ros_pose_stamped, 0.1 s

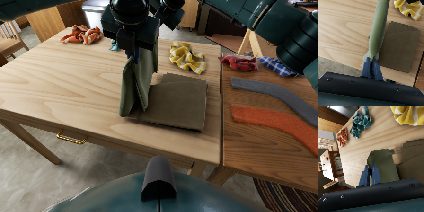R 671 27 1041, 45 46 -77, -17 -80 -58, 8. L 479 69 1043, 37 11 -92, -20 -96 -19, 6. Base. Head 0 48. Camera 108 0 1260, 67 0 -74, 0 -100 0
right_pose: {position: {x: 0.6714, y: 0.0271, z: 1.0411}, orientation: {x: -0.928, y: 0.149, z: -0.196, w: 0.280}}
right_gripper: {position: 0.0077}
left_pose: {position: {x: 0.4794, y: 0.0687, z: 1.0426}, orientation: {x: -0.973, y: 0.117, z: -0.181, w: 0.078}}
left_gripper: {position: 0.0063}
base: {forward: 0.0000, left: 0.0000, turn_left: 0.000}
head: {pan: 0.001, tilt: 0.837}

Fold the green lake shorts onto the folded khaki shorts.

right_pose: {position: {x: 0.6675, y: 0.0089, z: 1.0330}, orientation: {x: -0.927, y: 0.147, z: -0.194, w: 0.285}}
right_gripper: {position: 0.0057}
left_pose: {position: {x: 0.4744, y: 0.0495, z: 1.0346}, orientation: {x: -0.974, y: 0.114, z: -0.180, w: 0.083}}
left_gripper: {position: 0.0007}
base: {forward: 0.0001, left: 0.0002, turn_left: 0.000}
head: {pan: 0.002, tilt: 0.837}
